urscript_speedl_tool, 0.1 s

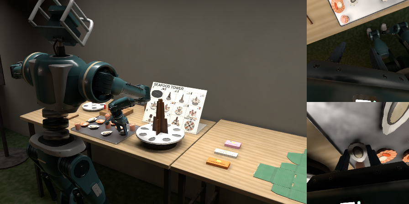R -193 770 1663, 19 95 24, -79 0 62, 44. L -505 544 1649, 0 100 0, 42 0 -91, 65. Base. Camera 1543, 0 32 95, 100 0 0

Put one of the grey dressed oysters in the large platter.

speedl(in_tool([-0.021, 0.001, -0.067, 0.00, 0.00, 0.00]), a=5) # right
rq_move(159) # right
speedl(in_tool([0.000, 0.000, 0.000, 0.00, 0.00, 0.00]), a=5) # left
rq_move(104) # left
set_base([0.000, 0.000, 0.00])
